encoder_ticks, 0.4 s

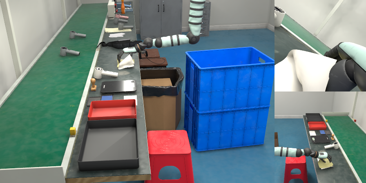R joints 4 -3 95 -6 -27 0, 535 8 26, 47 1 -88, 88 3 47, 31, tips 14 23 125, 22 69 125, 5 70 125, -13 70 122, -33 70 109. Torso joints 267. Base. Camera 463 2209 792, -1 -91 -42, -100 3 -4
2088,2009,3128,1985,1746,2048,31,14,23,125,22,69,125,5,70,125,-13,70,122,-33,70,109,267,0,0,2048

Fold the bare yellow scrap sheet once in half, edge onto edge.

2084,2024,3155,1987,1659,2050,30,15,25,124,22,70,125,5,69,125,-13,70,122,-33,70,109,267,0,0,2048
